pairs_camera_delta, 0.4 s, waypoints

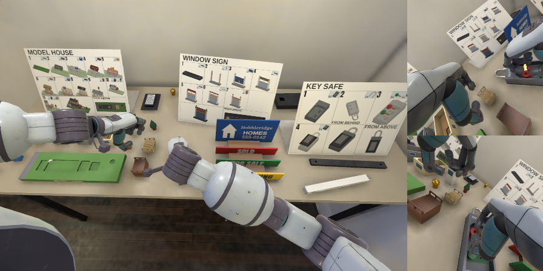R -99 102 735, -3 55 84, -13 -83 54, 7, tips 24 38 134, 26 75 137, 9 56 79. L -268 13 721, 4 52 85, -48 76 -44, 19, tips 24 -30 134, 25 -85 136, 9 -54 92. Base. Head 14 54. Camera 692, 0 -58 -81

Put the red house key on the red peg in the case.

R: position x=+4 y=+3 z=+0 rotation rx=-2.6 ry=-9.5 rz=+6.9 grip=-7 thumb thumb_x=+1 thumb_y=+8 thumb_z=-3 index index_x=+1 index_y=-7 index_z=-4 middle middle_x=+0 middle_y=+0 middle_z=+0 | L: position x=+0 y=+0 z=+0 grip=+1 thumb thumb_x=+0 thumb_y=+0 thumb_z=+0 index index_x=+0 index_y=+0 index_z=+0 middle middle_x=+0 middle_y=-1 middle_z=-1 | head pan=+0.0 tilt=-0.1
